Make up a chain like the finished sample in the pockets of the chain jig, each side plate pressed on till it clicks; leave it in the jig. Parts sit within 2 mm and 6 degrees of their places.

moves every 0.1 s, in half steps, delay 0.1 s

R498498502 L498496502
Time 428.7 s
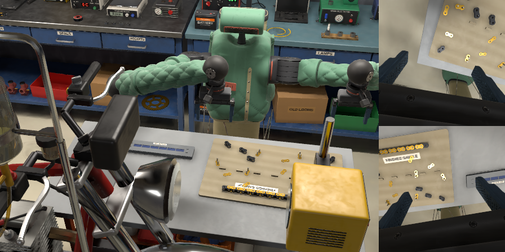C537 R518762602500600501401500511110e423760664 L645771609499600499401499513110e728770686

B500503500
B500510500
R501496504 B500521500
B500531500
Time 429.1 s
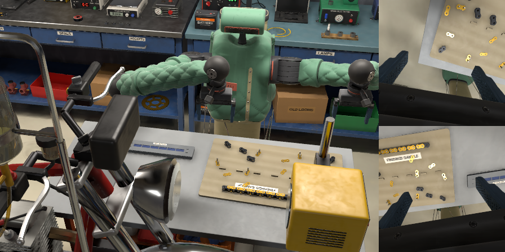C537 R520762601500600501401500511110e425760664 L647770608500600499401500513110e730770686

B500539499
B500547500
B500552500
B500553500
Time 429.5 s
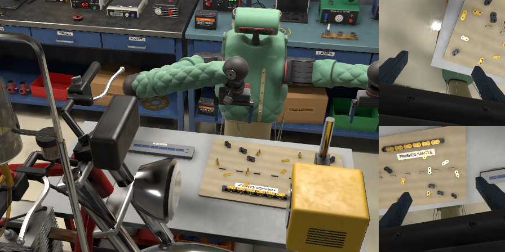C537 R538762599500600501401499511110e441760662 L665771606499600499401499513110e746771684

B500554500
B500554500
B500549500
B500543500
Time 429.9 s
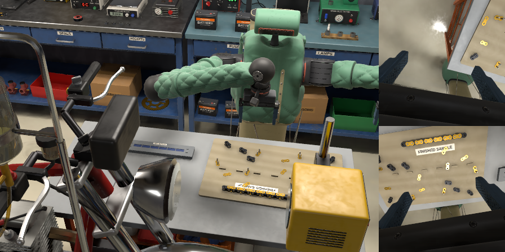C537 R560762597499600501401499512110e462760660 L687771603499600499401499513110e767770681

B500535500
B500525500
B500514500
hold
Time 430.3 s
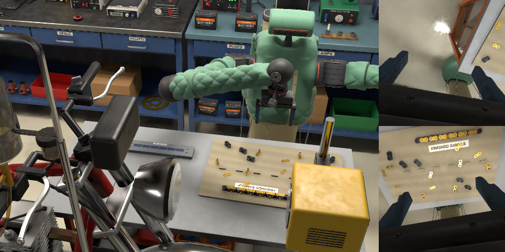C537 R573762595499600501401499512110e476761658 L700771602499600499401499513110e781770678

hold
hold
hold
hold
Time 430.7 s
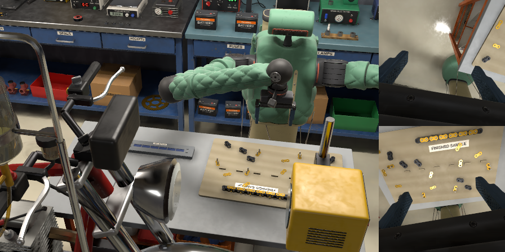C537 R572762595500600501401500512110e478761658 L699770602499600499401500513110e783770678

hold
hold
hold
hold
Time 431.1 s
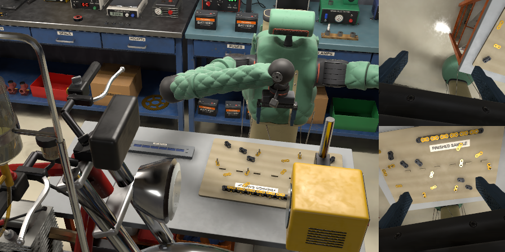C537 R573762595499600501401499512110e478760658 L700771602499600499401499513110e783770679

hold
R495502505500506500460e500498500
R490508510500514500460e490490510
R482516513500524500460e480482522
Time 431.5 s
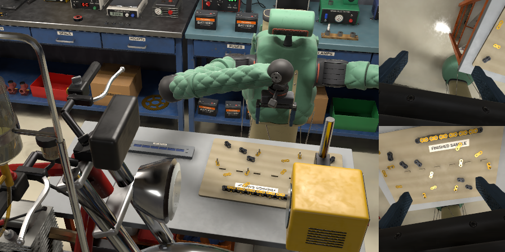C537 R572762595499600501401499514110e477760658 L700771602499600499401499513110e783770679

R478520516500532500460e477476529
R475522517500536500460e473470533
R477522516500534500470e477468532
R477524516500534500500e478468534
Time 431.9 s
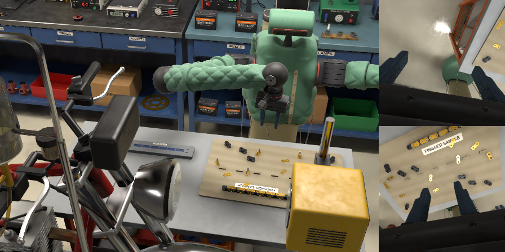C537 R568767598499600501407499536032e471754665 L700770602499600499401499513110e783770679

R477524516500534498500e480470534
R475522517498534498500e482470534
R477522516500534500500e484486523
R477522516500534500500e484502515
